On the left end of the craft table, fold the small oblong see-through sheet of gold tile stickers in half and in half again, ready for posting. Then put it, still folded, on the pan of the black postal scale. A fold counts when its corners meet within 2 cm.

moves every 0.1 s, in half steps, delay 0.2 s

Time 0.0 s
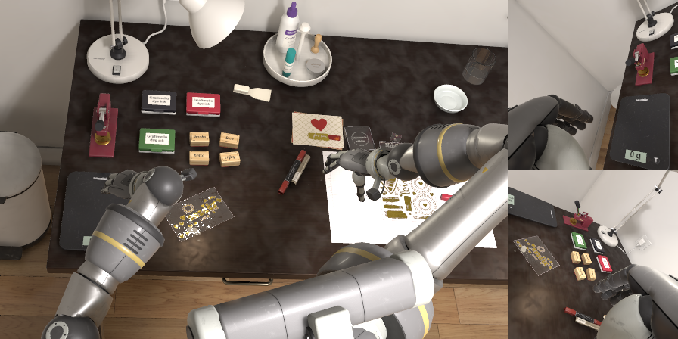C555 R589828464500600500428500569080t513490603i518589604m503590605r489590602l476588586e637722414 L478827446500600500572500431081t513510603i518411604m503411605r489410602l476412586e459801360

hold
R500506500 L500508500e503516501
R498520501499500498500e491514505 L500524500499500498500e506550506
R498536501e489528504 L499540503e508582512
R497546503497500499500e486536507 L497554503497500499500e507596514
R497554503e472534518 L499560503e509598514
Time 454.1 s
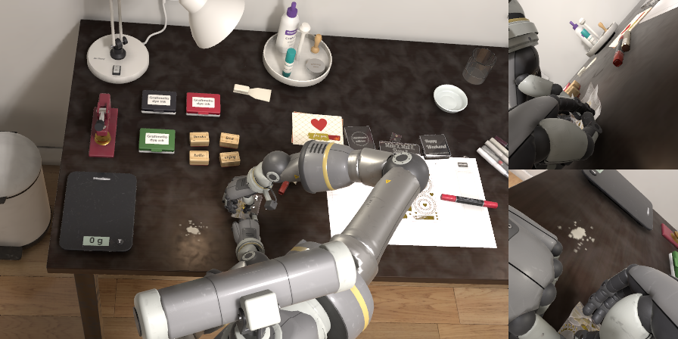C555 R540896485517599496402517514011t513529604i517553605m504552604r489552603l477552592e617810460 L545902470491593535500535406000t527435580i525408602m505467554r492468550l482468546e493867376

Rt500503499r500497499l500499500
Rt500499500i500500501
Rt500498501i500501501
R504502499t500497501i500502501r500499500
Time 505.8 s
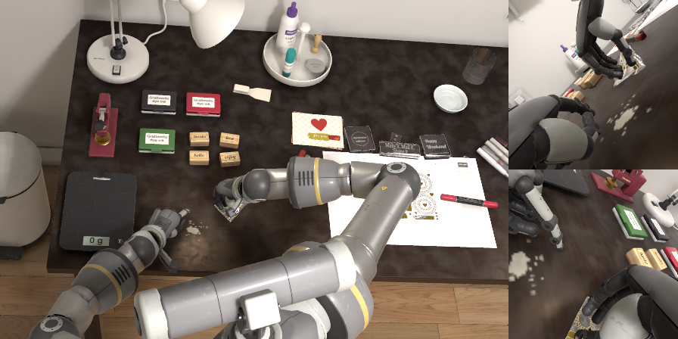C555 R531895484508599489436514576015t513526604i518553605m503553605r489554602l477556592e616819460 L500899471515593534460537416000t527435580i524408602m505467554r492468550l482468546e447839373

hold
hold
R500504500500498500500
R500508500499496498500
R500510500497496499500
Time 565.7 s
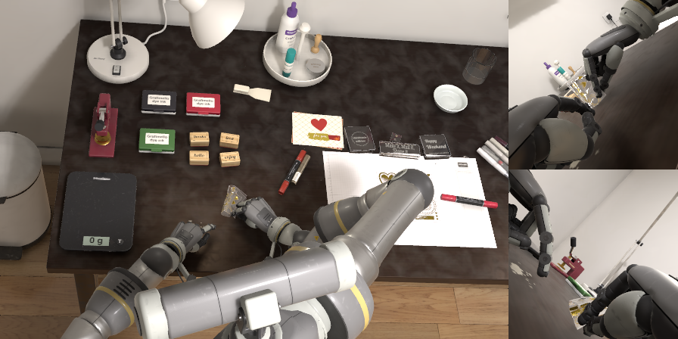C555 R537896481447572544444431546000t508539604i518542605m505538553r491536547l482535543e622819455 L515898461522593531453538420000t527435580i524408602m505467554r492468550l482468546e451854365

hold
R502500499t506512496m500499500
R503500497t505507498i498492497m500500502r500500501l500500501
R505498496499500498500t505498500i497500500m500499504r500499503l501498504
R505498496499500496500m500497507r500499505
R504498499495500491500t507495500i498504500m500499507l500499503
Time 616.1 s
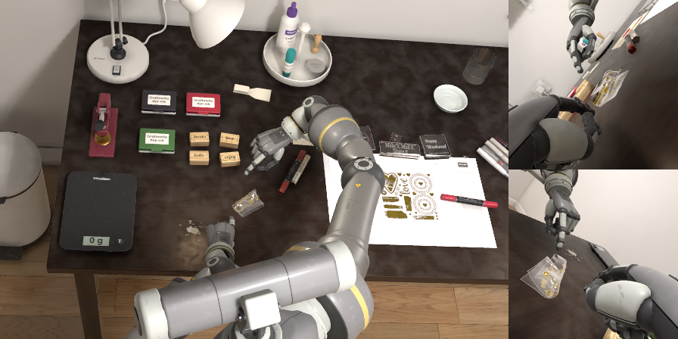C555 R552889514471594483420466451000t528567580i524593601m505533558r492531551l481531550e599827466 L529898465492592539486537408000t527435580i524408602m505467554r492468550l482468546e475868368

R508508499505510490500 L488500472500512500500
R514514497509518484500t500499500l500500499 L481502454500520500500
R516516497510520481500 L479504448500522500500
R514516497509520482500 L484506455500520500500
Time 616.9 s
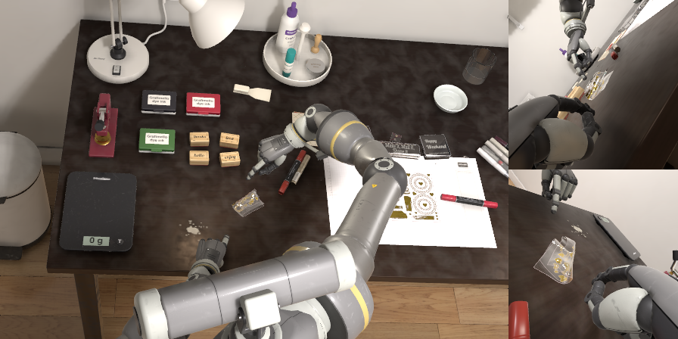C555 R556894513488599495407487466000t528566579i524592602m505534554r492531550l481531546e612820462 L525899453499592540470537412000t527435580i524408602m505467554r492468550l482468546e463868359

R507512489
R506512492501502497500
hold
hold
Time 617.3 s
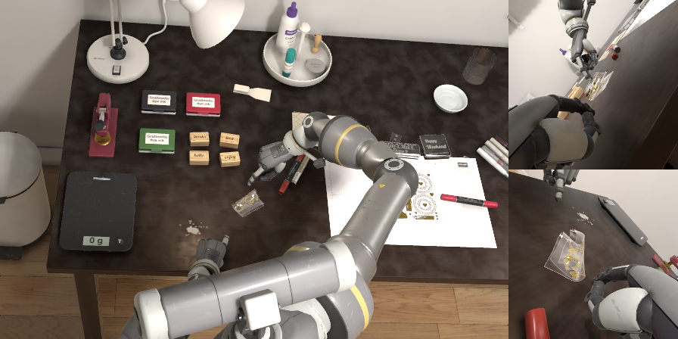C555 R558897510495600498404495472000t528566579i524592602m505534554r492531550l481531546e615818461 L525899453499592540470537412000t527435580i524408602m505467554r492468550l482468546e463868359

hold
R502500495
R506500487
R512500485
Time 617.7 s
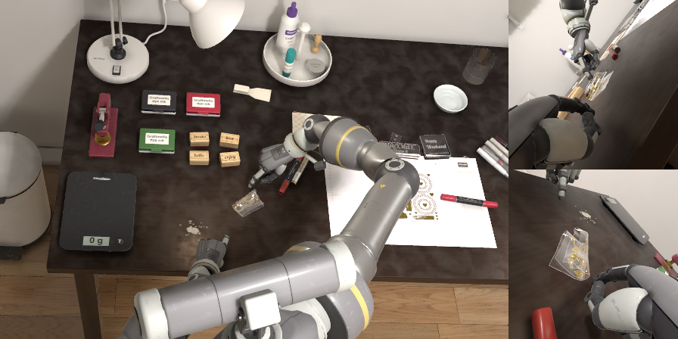C555 R558897509495600499404495472000t528566579i524592602m505534554r492531550l481531546e615818460 L525899454498592540471537412000t527435580i524408602m505467554r492468550l482468546e463868359

R516500486
R518500485
R516500486
R514500485
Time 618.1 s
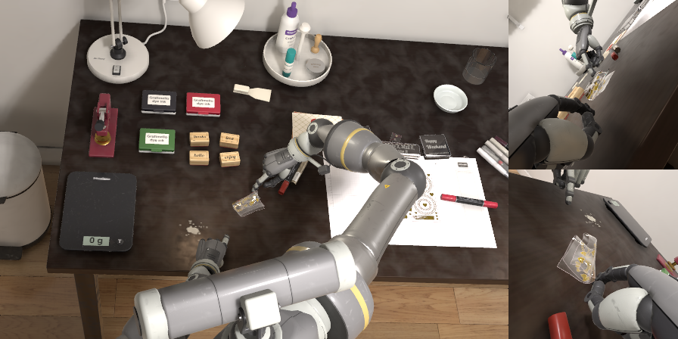C555 R562897506495600499404495472000t528566579i524592602m505534554r492531550l481531546e618815459 L525899454499592540471537412000t527435580i524408602m505467554r492468550l482468546e463868359

R513500483
R513500483
R511500483
R510500481
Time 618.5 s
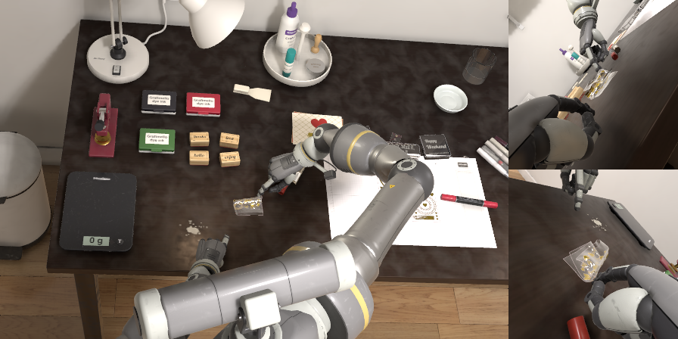C555 R565897502495600499404495472000t528566579i524592602m505534554r492531550l481531546e621812457 L525899453499592540471537412000t527435580i524408602m505467554r492468550l482468546e463868359

R508500480
R505500479
R503500480
R502500480
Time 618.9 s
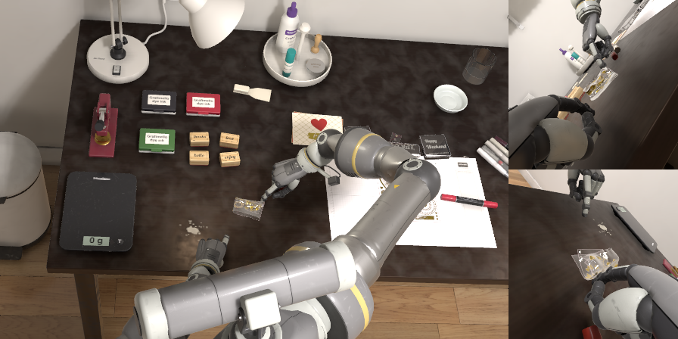C555 R566897498495600499404495472000t528566579i524592602m505534554r492531550l481531546e624809455 L525899453499592540471537412000t527435580i524408602m505467554r492468550l482468546e463868359

R500500481
R500500489
hold
R500500500
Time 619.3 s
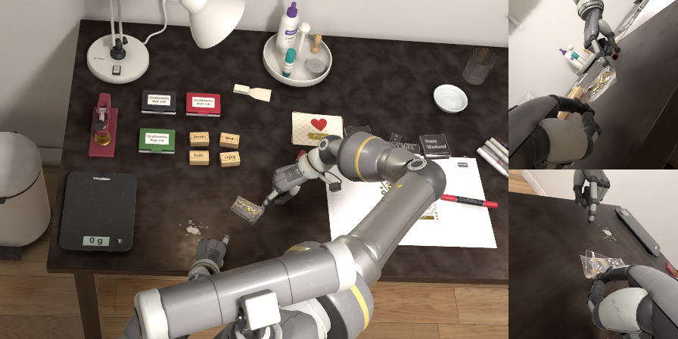C555 R567897494495600499404495472000t528566579i524592602m505534554r492531550l481531546e625807454 L525899453498592540471537412000t527435580i524408602m505467554r492468550l482468546e463868359

hold
R499500498
R499500492
R497500484
R495500480
R495500480
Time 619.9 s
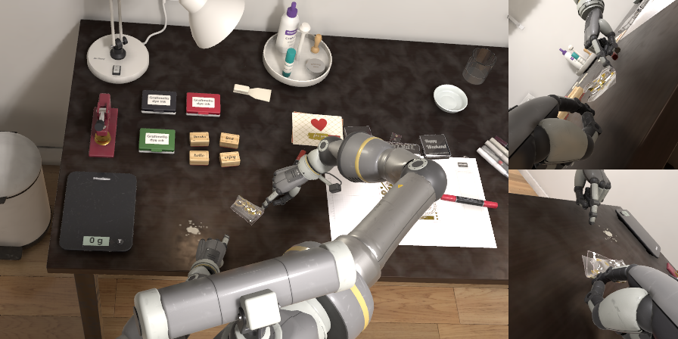C555 R566897493495600499404495472000t528566579i524592602m505534554r492531550l481531546e625806454 L525899454498592540471537412000t527435580i524408602m505467554r492468550l482468546e463868359

R491500480
R489500481
R490500482
R488500485
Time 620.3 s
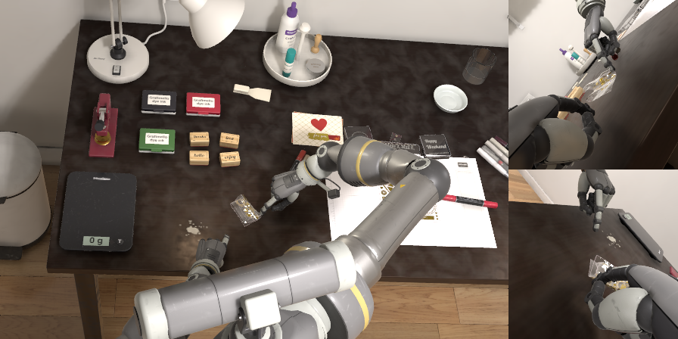C555 R564897488495600499404495472000t528566579i524592602m505534554r492531550l481531546e626805453 L525899454499592540471537412000t527435580i524408602m505467554r492468550l482468546e463868359

R486500486
R485500486
R491500493
hold
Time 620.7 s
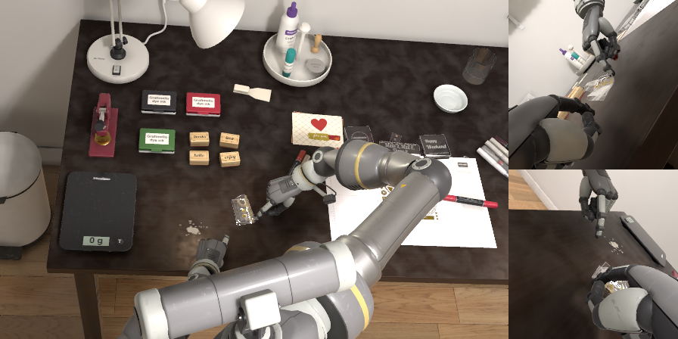C555 R561897485495600499404495472000t528566579i524592602m505534554r492531550l481531546e626805453 L525899454498592540471537412000t527435580i524408602m505467554r492468550l482468546e463868359

hold
R504502501499500504500 L520498527502496495500e524500521
R509506501498500507500 L538496554506494492500e549502538
R510508503497500510500 L533498556504494494500e546500539
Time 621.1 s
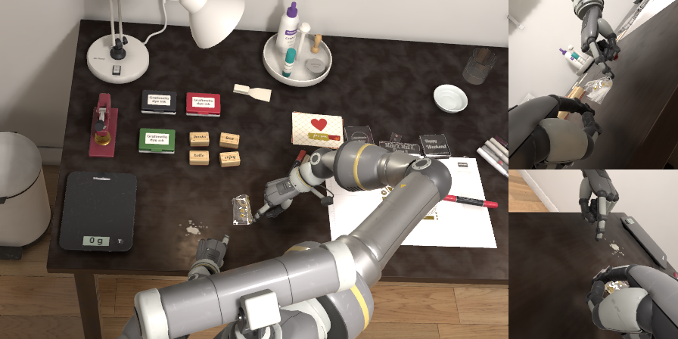C555 R561897485495600499404495472000t528566579i524592602m505534554r492531550l481531546e627805453 L525899454499592540471538412000t527435580i524408602m505467554r492468550l482468546e465868361

R506506500497500510500 L515504543501498497500e530494530
R504506501496500508500 L505510526e517496517
R505508502498500507500 L504514511
R503508503499500504500 L501516504
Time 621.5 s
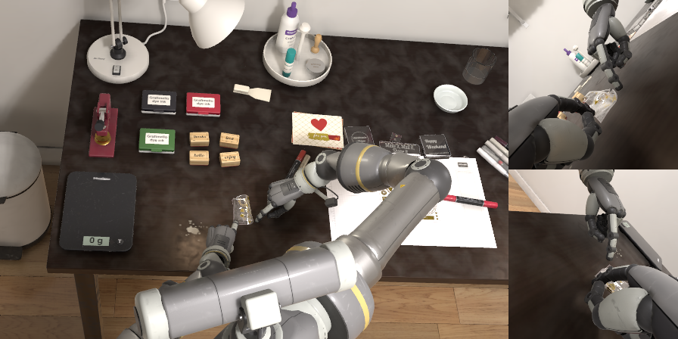C555 R563899485488599497405488472000t528566579i524592602m505534554r492531550l481531546e626806453 L531899465501591542475541412000t527435580i524408602m505467554r492468550l482468546e472867367

R500504500 L499514503
L500512500
L500510500
L500506500
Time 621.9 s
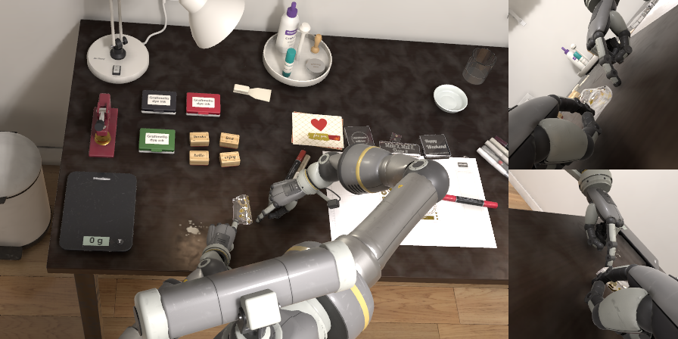C555 R563900485485599496405485473000t528566579i524592602m505534554r492531550l481531546e626806453 L531903466501591542475541412000t527435580i524408602m505467554r492468550l482468546e474868367

hold
L500502500
Li500501500
hold
Li500502500
Li500502501
R496500499
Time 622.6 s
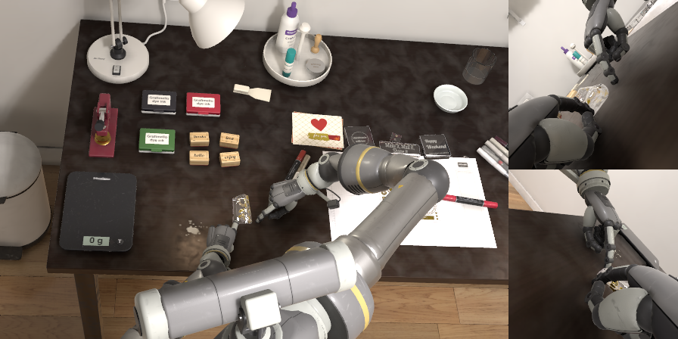C555 R563900485486599496405485473000t528566579i524592602m505534554r492531550l481531546e626806453 L531903466501591542475541412000t527434579i524407601m505467554r492468550l482468546e474868367

R491500499
R489500500
R492500501
R494498500 L500502500
R494498500
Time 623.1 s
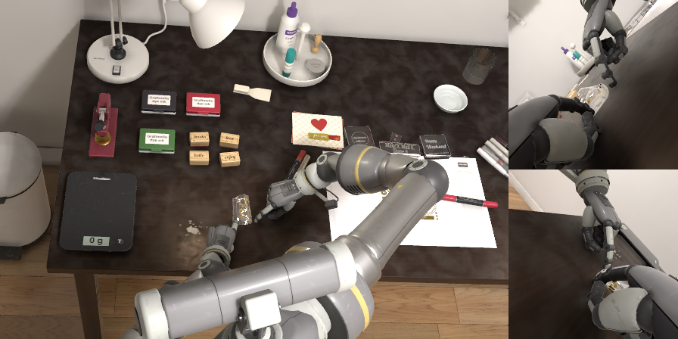C555 R561900485486599496405485473000t528566579i524592602m505534554r492531550l481531546e626807454 L531903466501591542475541412000t527434579i524407602m505467554r492468550l482468546e474868367

R494500500 Li500503501
hold
hold
hold
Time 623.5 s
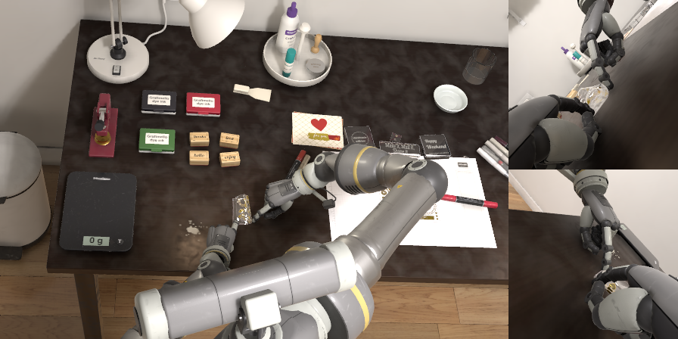C555 R560900485486599496405485473000t528566579i524592602m505534554r492531550l481531546e625807454 L531903466501591542475541412000t527434579i524407602m505467554r492468550l482468546e474868367

R498500501
R496500499
R496500499
R496500499
Li500503501
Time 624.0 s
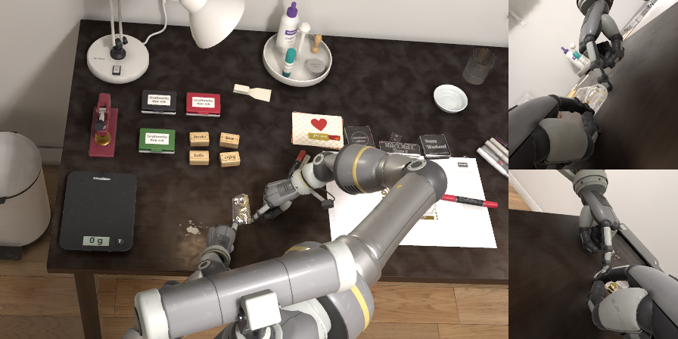C555 R559900485486599496405485473000t528566579i524592602m505534554r492531550l481531546e625807454 L531903466501591542475541412000t527434579i524407602m505467554r492468550l482468546e474868367

hold
Li500504501
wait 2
R498498501
R498496501
R498494501 Li501503502
R498494501
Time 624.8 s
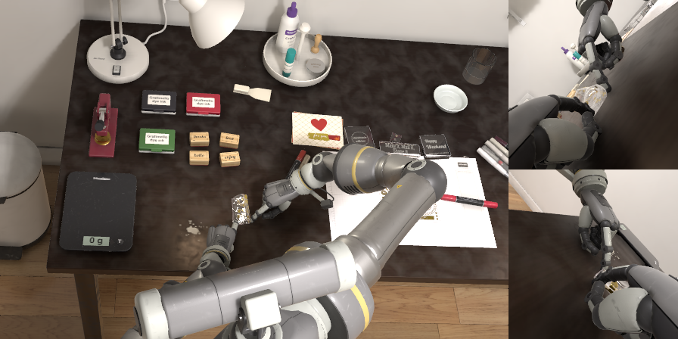C555 R559899485486599496405485473000t528566579i524592602m505534554r492531550l481531546e625807454 L531903466501591542475541412000t527434579i524408602m505467554r492468550l482468546e474868367

R498494501
R498496501 Li500504501
hold
hold
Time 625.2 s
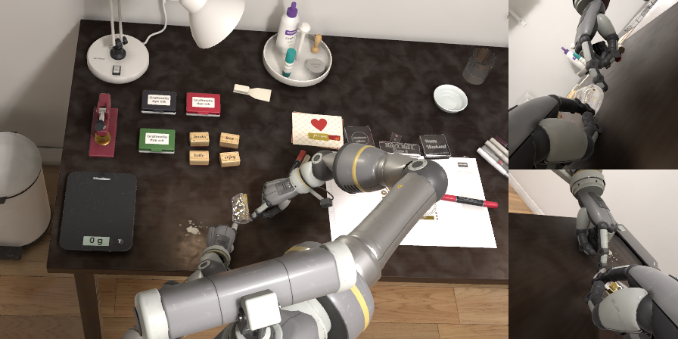C555 R558898485486599496405485472000t528566579i524592602m505534554r492531550l481531546e625807454 L531903466501591542475541412000t527434580i525408602m505467554r492468550l482468546e474868367

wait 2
R497498499
R496498499
R494498500
R494498500
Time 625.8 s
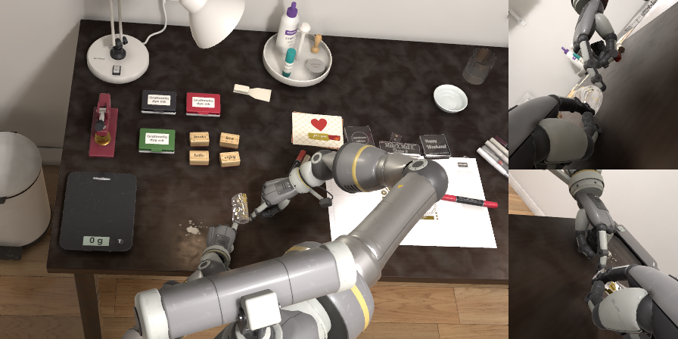C555 R558898485486599496405485473000t528566579i524592602m505534554r492531550l481531546e625807454 L531903466501591542475541412000t527434580i525408602m505467554r492468550l482468546e474868367

R494498500 Li499504502
R494498500
hold
Li500504501
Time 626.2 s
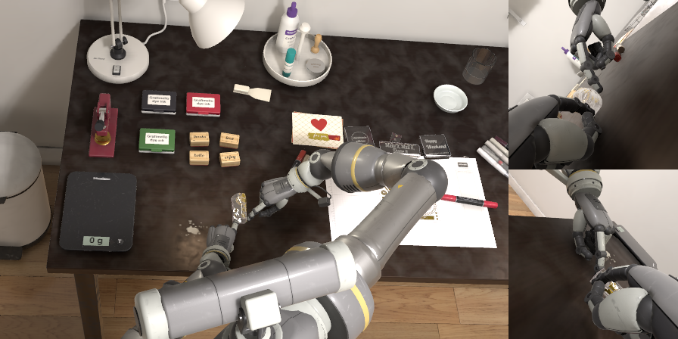C555 R557897485486599496405485472000t528566579i524592602m505534554r492531550l481531546e625807454 L531903466501591542475541412000t527434580i524408602m505467554r492468550l482468546e474868367

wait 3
R496502499
R494502500
R494500500
R494500500
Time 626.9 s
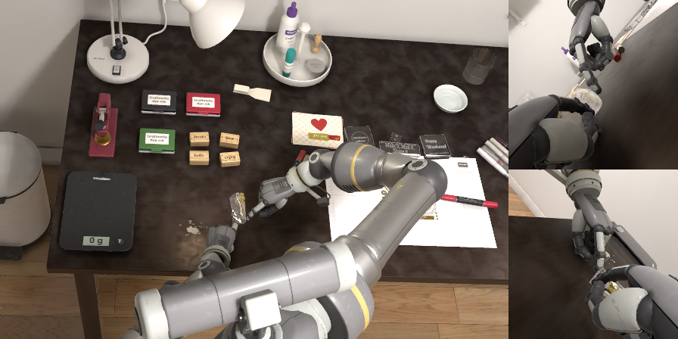C555 R556897485486599496405485473000t528566579i524592602m505534554r492531550l481531546e625807454 L531903466501591542475541412000t527434580i524408602m505467554r492468550l482468546e474868367

R493502498
R493502498
R496502499i499501500
hold
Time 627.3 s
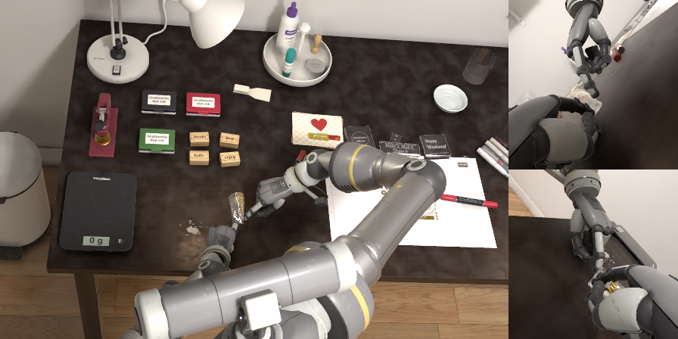C555 R555898484486599496405485473000t528566579i524592602m505534554r492531550l481531546e625808454 L531903466501591542475541412000t527434580i524408602m505467554r492468550l482468546e474868367

hold
hold
R498502501
R496504501
R496506499
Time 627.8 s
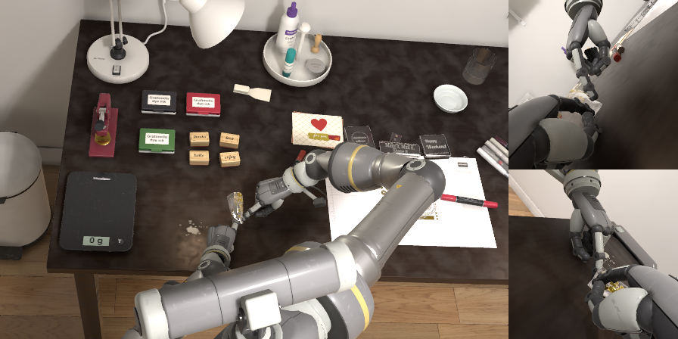C555 R554898484486599496405485472000t528566579i524593602m505534554r492531550l481531546e625808455 L531903466501591542475541412000t527434580i524408602m505467554r492468550l482468546e474868367

R496506499i501500500
R496506499
R498506501
hold
